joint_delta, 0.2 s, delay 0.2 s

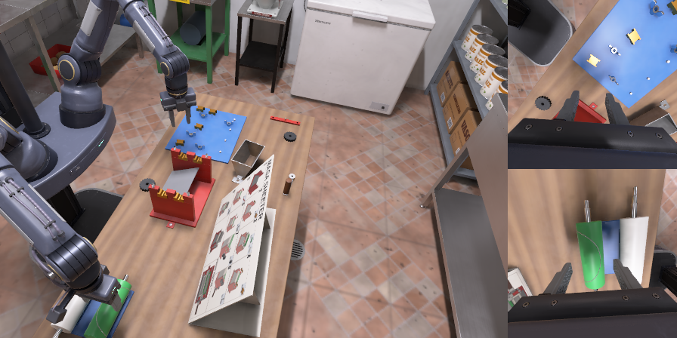R joints 23 42 -4 67 -17 63 -112, 532 -464 88, 0 0 -100, -100 -4 0, 70. L joints -8 28 5 99 -25 59 -24, 462 160 154, 0 0 -100, 77 64 0, 44. Torso joints 505. Base. Camera 908 -680 933, -13 67 -73, 96 27 8

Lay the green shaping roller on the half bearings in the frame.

R511531499508497459502500 L563500513567463428342500
